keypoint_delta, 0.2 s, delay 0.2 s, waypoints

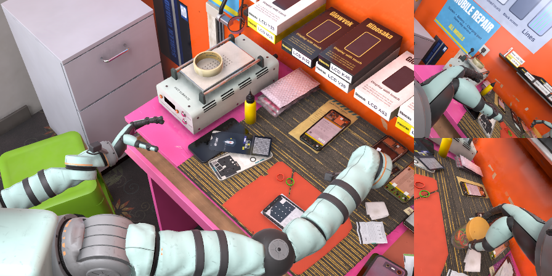R 287 1172 825, 1 100 0, 21 0 98, 50, tips 13 8 104, 18 71 105, 3 71 105. L -187 1119 940, 100 -2 -7, -7 -3 -100, 81, tips 13 9 104, 17 -87 105, 4 -88 105. Camera 1262, -4 77 64, 100 6 0

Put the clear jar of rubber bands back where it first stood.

R501500500496501491499501508t500495499i500506500m500506500 L500499500501502501501502501t500500500i500501500m500500501
